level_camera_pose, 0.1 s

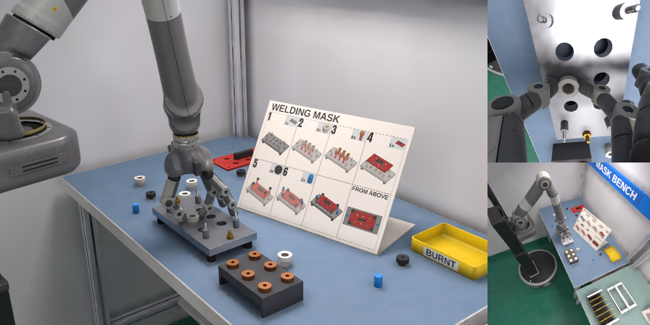R -143 621 1294, 1 100 1, 89 -1 45, 26, tips 0 -26 175, 30 95 177, 0 23 178, -30 94 176. Base. Camera 685, -1 36 93, 100 3 0
R464655574501600501589499545026t500500500i500500500m500500500r500500500 B500500500

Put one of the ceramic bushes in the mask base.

R464655574501600501589499545012t500501500m500498499
